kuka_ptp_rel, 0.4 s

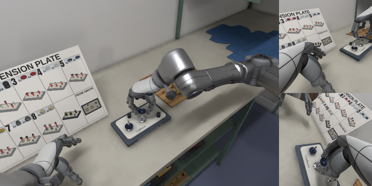R joints 43 56 -46 137 49 -78 45, 540 -142 83, 0 0 -100, 82 57 0, 25, tips 15 28 134, 26 69 135, 7 70 136, -11 45 65. L joints 62 75 -72 117 -106 26 -134, 532 127 78, -6 -45 -89, -91 40 -15, 104, tips 9 10 133, 25 -112 135, 6 -113 135, -11 -113 131. Torso joints 680. Base. Camera 189 160 601, 56 -47 -68, -67 -74 -4

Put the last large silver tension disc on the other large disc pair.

R: PTP_REL {A1 -0.63, A2 -0.18, A3 -0.37, A4 -0.27, A5 -0.83, A6 0.45, A7 -0.25}
R: GRIP(10.5)
